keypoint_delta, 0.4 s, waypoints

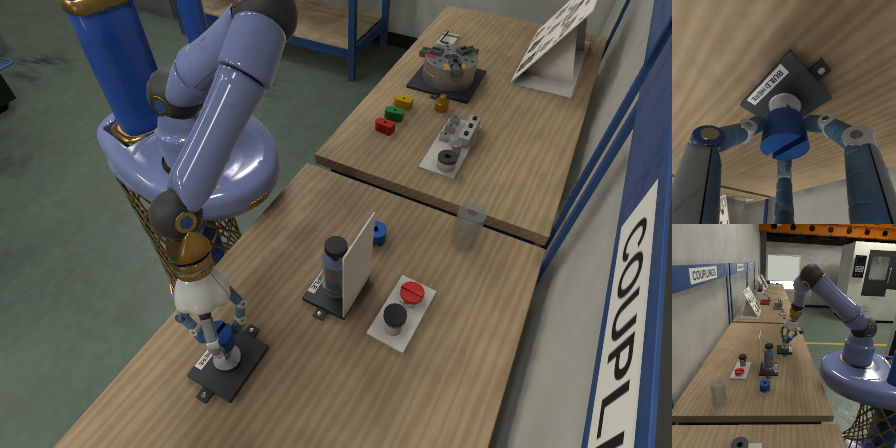R -215 694 341, 9 95 -30, 96 -16 -22, 46, tips 0 -32 146, 29 17 146, -24 14 146. Base. Camera 783, -1 75 66, 100 1 0

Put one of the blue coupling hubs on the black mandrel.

R500503501514497495486501502t500509497i488492496m509496497 B500500500
